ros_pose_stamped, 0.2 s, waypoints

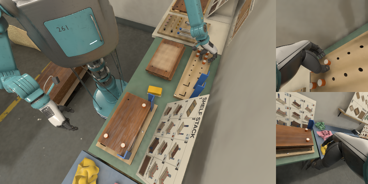R 433 -163 221, -1 25 -97, 100 -1 -1, 47, tips 16 4 125, 16 89 125, 6 44 74. L 335 661 67, 0 -1 -100, -63 -78 0, 36, tips 15 -22 124, 24 -72 125, 6 -72 125. Base. Camera 719 62 808, -43 13 -89, 41 91 -6
right_pose: {position: {x: 0.4329, y: -0.1628, z: 0.2214}, orientation: {x: -0.706, y: -0.697, z: -0.085, w: 0.093}}
right_gripper: {position: 0.0469}
right_thumb: {thumb_x: 0.0157, thumb_y: 0.0045, thumb_z: 0.1246}
right_index: {index_x: 0.0155, index_y: 0.0892, index_z: 0.1251}
right_middle: {middle_x: 0.0059, middle_y: 0.0435, middle_z: 0.0741}
left_pose: {position: {x: 0.3352, y: 0.6610, z: 0.0673}, orientation: {x: 0.942, y: -0.335, z: 0.001, w: 0.003}}
left_gripper: {position: 0.0356}
left_thumb: {thumb_x: 0.0153, thumb_y: -0.0215, thumb_z: 0.1244}
left_index: {index_x: 0.0241, index_y: -0.0719, index_z: 0.1252}
left_middle: {middle_x: 0.0060, middle_y: -0.0723, middle_z: 0.1250}
base: {forward: 0.0000, left: 0.0000, turn_left: 0.000}

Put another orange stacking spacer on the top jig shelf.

right_pose: {position: {x: 0.4329, y: -0.1629, z: 0.2212}, orientation: {x: -0.706, y: -0.697, z: -0.085, w: 0.093}}
right_gripper: {position: 0.0467}
right_thumb: {thumb_x: 0.0158, thumb_y: 0.0043, thumb_z: 0.1246}
right_index: {index_x: 0.0164, index_y: 0.0890, index_z: 0.1255}
right_middle: {middle_x: 0.0059, middle_y: 0.0435, middle_z: 0.0738}
left_pose: {position: {x: 0.3360, y: 0.6619, z: 0.0548}, orientation: {x: 0.942, y: -0.335, z: 0.001, w: 0.000}}
left_thumb: {thumb_x: 0.0153, thumb_y: -0.0211, thumb_z: 0.1245}
left_index: {index_x: 0.0241, index_y: -0.0717, index_z: 0.1252}
base: {forward: 0.0000, left: -0.0001, turn_left: 0.000}
